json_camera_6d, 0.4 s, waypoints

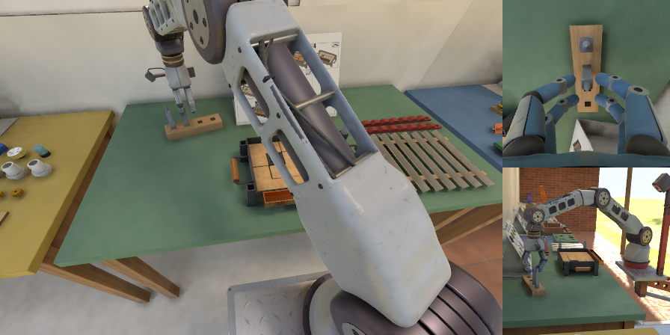R -229 -211 710, 0 66 75, -37 -70 61, 28, tips 18 -23 146, 18 21 145, -18 21 145, -18 -20 145. Base. Camera 503, 0 -65 -76
{"arm": {"position": [-0.229, -0.211, 0.710], "rotation": [-0.928, 0.278, -0.247, -0.372, -0.701, 0.608], "gripper": 0.028, "thumb": [0.018, -0.023, 0.146], "index": [0.018, 0.021, 0.145], "middle": [-0.018, 0.021, 0.145], "ring": [-0.018, -0.020, 0.145]}, "base": [0.000, 0.000, 0.000]}

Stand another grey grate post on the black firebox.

{"arm": {"position": [-0.229, -0.210, 0.711], "rotation": [-0.928, 0.278, -0.247, -0.372, -0.702, 0.607], "gripper": 0.032, "thumb": [0.018, -0.023, 0.147], "index": [0.018, 0.023, 0.147], "middle": [-0.018, 0.024, 0.147], "ring": [-0.018, -0.024, 0.146]}, "base": [0.000, 0.000, 0.000]}
